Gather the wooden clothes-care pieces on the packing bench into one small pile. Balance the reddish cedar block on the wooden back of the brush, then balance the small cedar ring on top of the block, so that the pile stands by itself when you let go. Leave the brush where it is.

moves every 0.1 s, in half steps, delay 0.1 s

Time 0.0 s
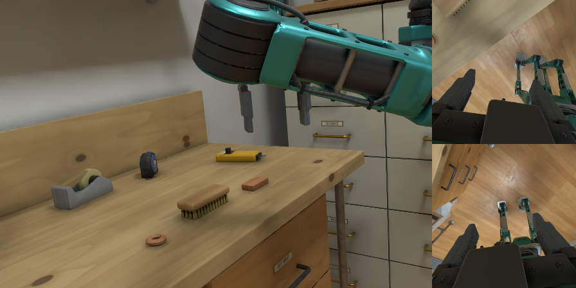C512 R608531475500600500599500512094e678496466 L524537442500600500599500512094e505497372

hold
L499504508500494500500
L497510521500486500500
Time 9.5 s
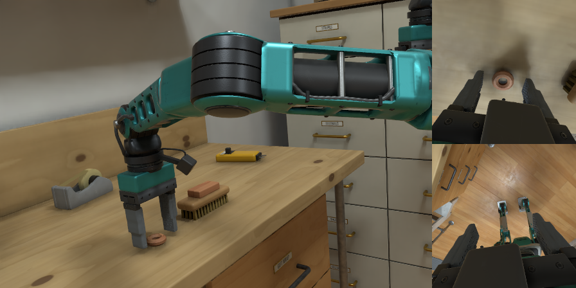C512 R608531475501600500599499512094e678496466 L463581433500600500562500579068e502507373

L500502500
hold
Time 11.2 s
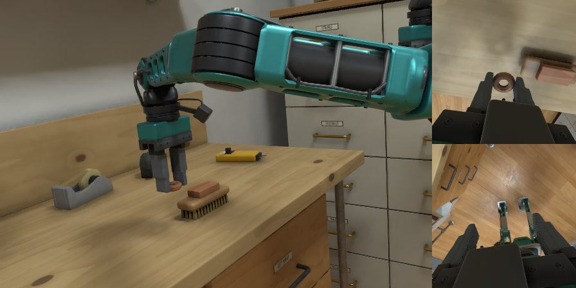C512 R608531475501600500599499512094e678496466 L473562450500600499561501579037e503501382

L551506583
L544504571
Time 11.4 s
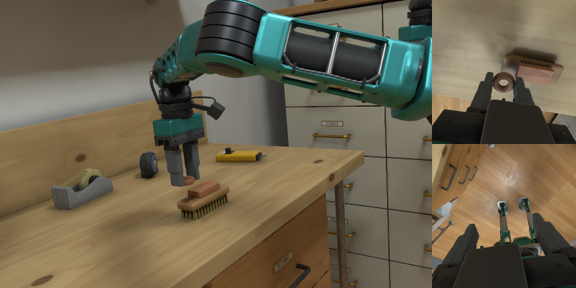C512 R608531475501600500599499512094e678496466 L479563459500600499562501579037e505497390

L532502555
L520502535
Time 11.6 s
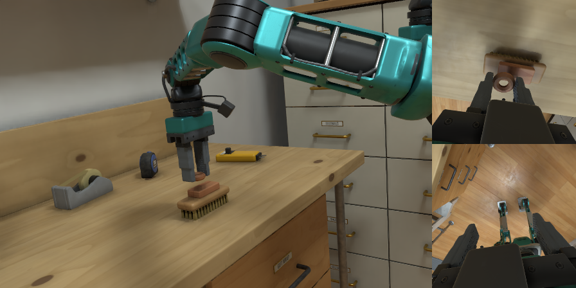C512 R608531475501600500599499512094e678496466 L484563467500600499562501579037e507494397

L510502518
hold
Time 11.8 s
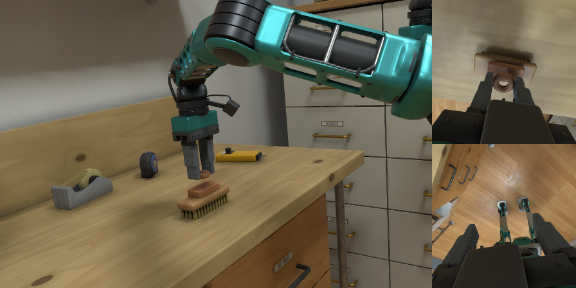C512 R608531475501600500599499512094e678496466 L485563470500600500562500579037e509494401

hold
hold
L500500500
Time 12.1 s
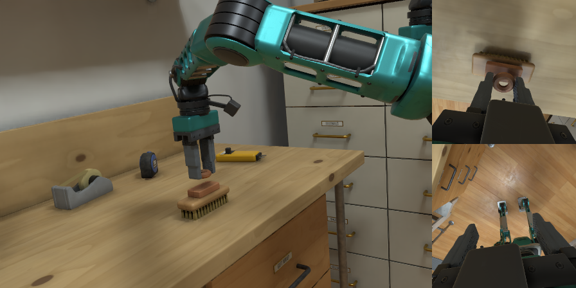C512 R608531475501600500599499512094e678496466 L486563470500600500562500579037e509493402

L500502500
L500510500
L497518500
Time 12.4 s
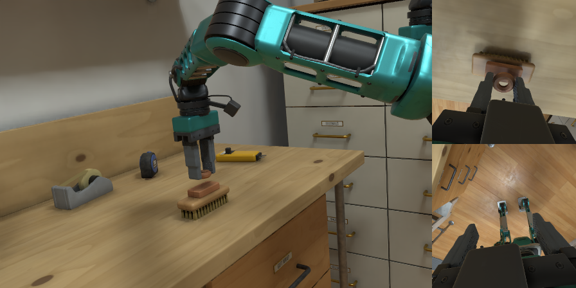C512 R608531475500600500599500512094e678496466 L486564470500600500562500579037e509494402

L497520500
L500516500
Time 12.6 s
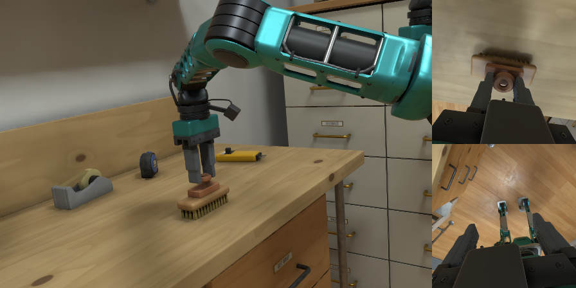C512 R608531475500600500599499512094e678496466 L485566470500600500562500579037e508494402

L500512500
L500508500
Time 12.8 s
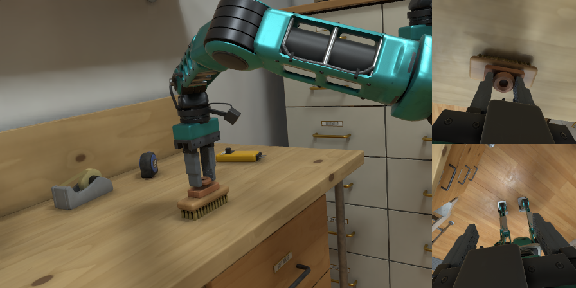C512 R608531475501600500599499512094e678496466 L485568470500600500562500579037e508495402

hold
hold
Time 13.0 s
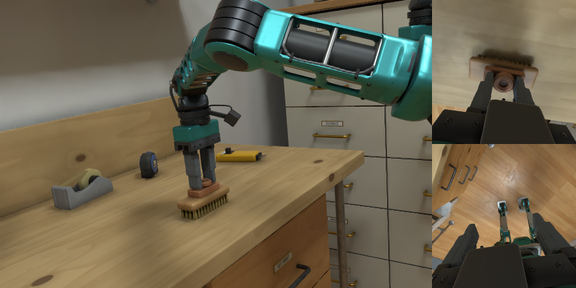C512 R608531475501600500599499512094e678496466 L485568470500600500562500579037e508495402

L500500500500500500518
hold
hold
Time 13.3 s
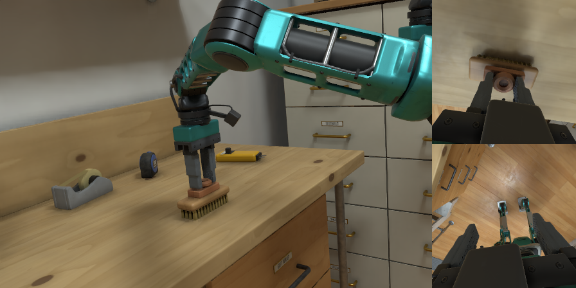C512 R608531475501600500599499512094e678496466 L485568470500600500562500579037e508495402

hold
hold
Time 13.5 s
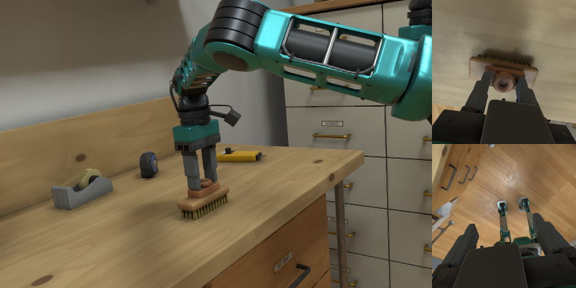C512 R608531475501600500599499512094e678496466 L485568470500600500562500579051e508495402

hold
L500496500
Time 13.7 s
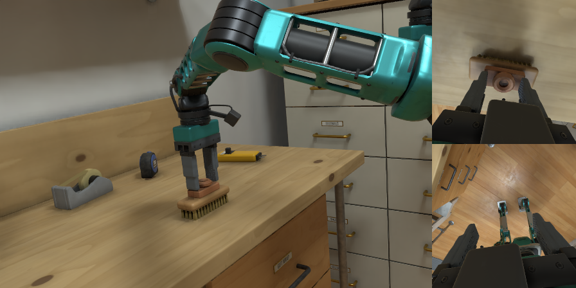C512 R608531475501600500599499512094e678496466 L485568470500600500562500579055e508495402

L500480500
L502460499
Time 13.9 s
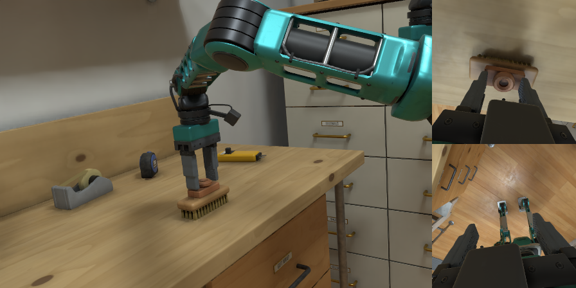C512 R608531475501600500599499512094e678496466 L485568470500600500562500579055e508495402

L514432488
L527416473500500500539
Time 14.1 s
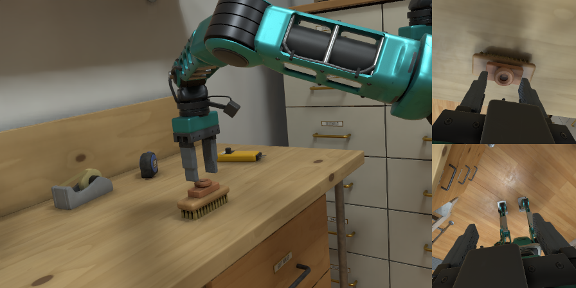C512 R608531475501600500599499512094e678496466 L486562469500600500562500579055e508494401

L544424456
L553442448e497484433
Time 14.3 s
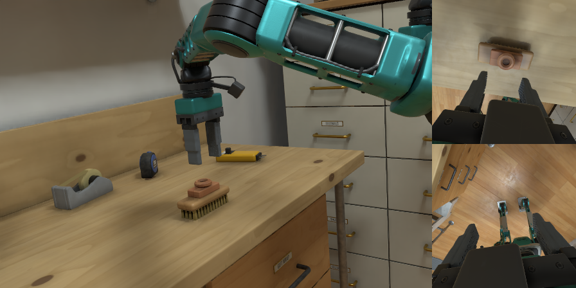C512 R608531475501600500599500512094e678496466 L490552466500600501562500579061e509491396

L542464457
L527480473
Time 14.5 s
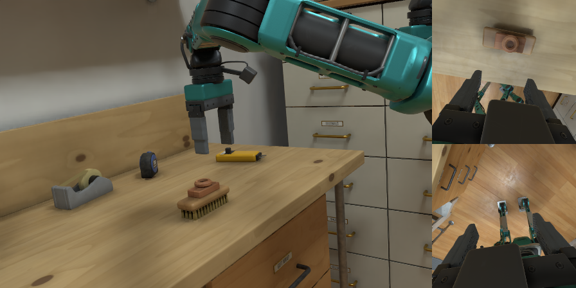C512 R608531475501600500599499512094e678496466 L495546460499600501562500579079e508489389

L511492488
L503498497
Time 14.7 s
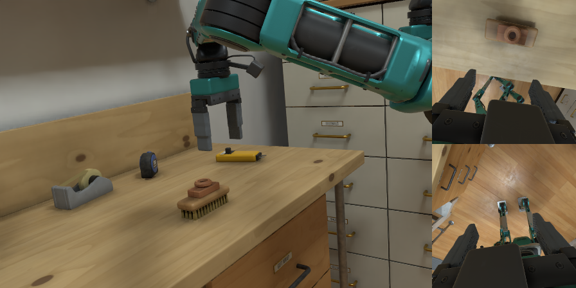C512 R608531475501600500599499512094e678496466 L498545458500600501562500579094e508489385

hold
hold
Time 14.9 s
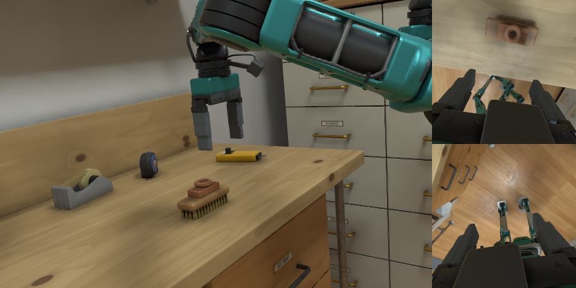C512 R608531475501600500599499512094e678496466 L498545458500600500562500579094e508489385

hold
hold
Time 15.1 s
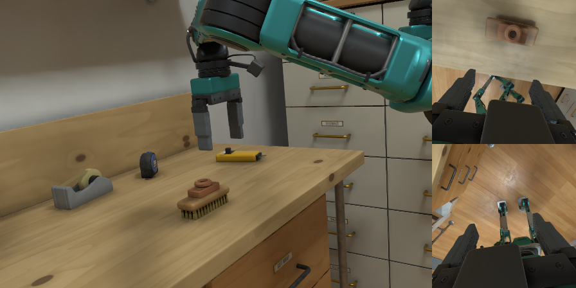C512 R608531475501600500599499512094e678496466 L498545458500600500562500579094e508489385

hold
hold
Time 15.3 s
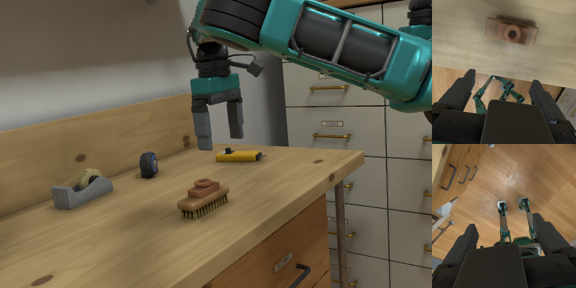C512 R608531475501600500599499512094e678496466 L498545458500600500562500579094e508489385

hold
hold
